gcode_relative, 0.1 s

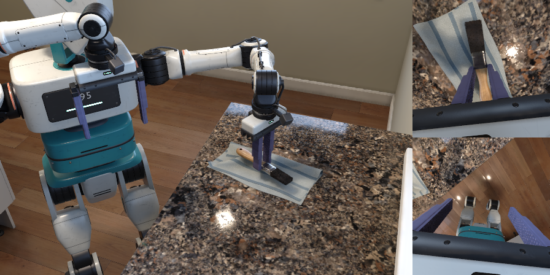R 370 44 1182, 0 0 -100, 0 -100 0, 128. L 419 421 965, 0 0 -100, 31 -95 0, 28. Camera 1274 -86 1803, -74 29 -60, 39 92 -4

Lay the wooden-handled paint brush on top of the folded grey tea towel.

T2 G91 G1 X-1.0 Y3.7 Z-8.5 A0.0 B0.0 C0.3 S0.0
